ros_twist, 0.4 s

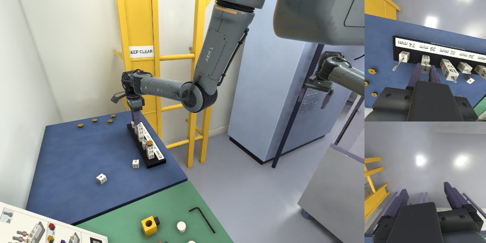R 300 -341 197, 0 0 -100, -87 -50 0, 94. L 398 535 98, 0 0 -100, -95 -31 0, 23. Base. Camera -393 458 538, 85 -17 -50, -18 -98 3

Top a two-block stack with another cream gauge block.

right_twist: {linear: {x: 0.000, y: 0.000, z: 0.000}, angular: {x: 0.00, y: 0.00, z: 0.00}}
right_gripper: {position: 0.094}
left_twist: {linear: {x: -0.001, y: 0.001, z: -0.016}, angular: {x: 0.00, y: 0.00, z: 0.00}}
left_gripper: {position: 0.000}
cmd_vel: {linear: {x: 0.000, y: 0.000}, angular: {z: 0.000}}
